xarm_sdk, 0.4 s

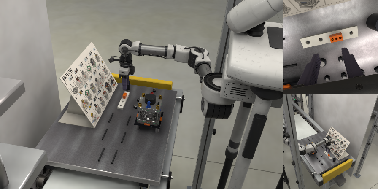R 717 -315 105, -1 0 -100, 8 -100 -1, 43. Base. Camera 281 991 965, 21 -80 -56, -96 -28 3
arm.set_servo_cartesian([716.8, -315.1, 105.2, -179.7, 0.4, 4.6])
arm.set_gripper_position(330)
base.move(0.0, 0.0, 0.0)

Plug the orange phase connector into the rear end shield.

arm.set_servo_cartesian([728.2, -330.4, 75.5, -180.2, 0.0, 4.6])
